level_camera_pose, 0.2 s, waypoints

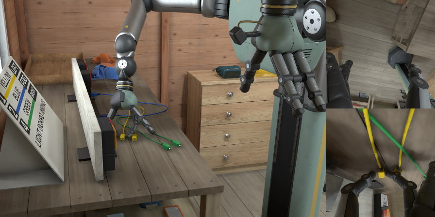R -133 523 1209, -2 86 -50, 100 0 -5, 21, tips 0 -20 145, 23 103 129, 0 18 146, -23 101 131. L 196 216 681, 0 100 0, -40 0 92, 126, tips 0 76 145, 23 -101 130, 0 -74 147, -23 -101 130. Base. Camera 541, 0 34 94, 100 -1 0
R467631552498586450600500495021t500500500i500500500m500500500r500500500 L549554420500600500460500592126t500500500i500500500m500500500r500500500 B500500500

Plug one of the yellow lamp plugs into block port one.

R467631552498586450600500495013t500504500i500500499m500495500r500502498 Li500498498r500498498
